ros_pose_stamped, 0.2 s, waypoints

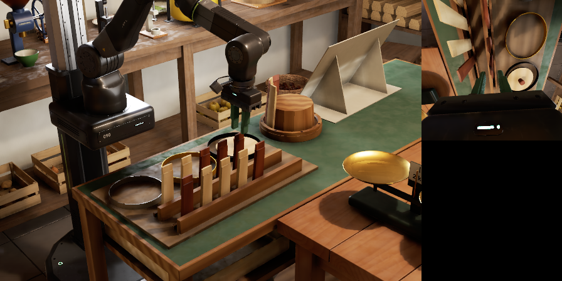R 660 77 182, -8 0 -100, -100 -3 8, 27. Base. Camera 1838 -976 936, -70 56 -45, 64 77 -4
pose: {position: {x: 0.6605, y: 0.0766, z: 0.1818}, orientation: {x: 0.718, y: -0.695, z: -0.030, w: 0.030}}
gripper: {position: 0.0271}
base: {forward: 0.0000, left: 0.0000, turn_left: 0.000}

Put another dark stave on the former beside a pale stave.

pose: {position: {x: 0.6591, y: 0.0768, z: 0.1681}, orientation: {x: 0.718, y: -0.695, z: -0.030, w: 0.030}}
base: {forward: -0.0001, left: 0.0001, turn_left: 0.000}
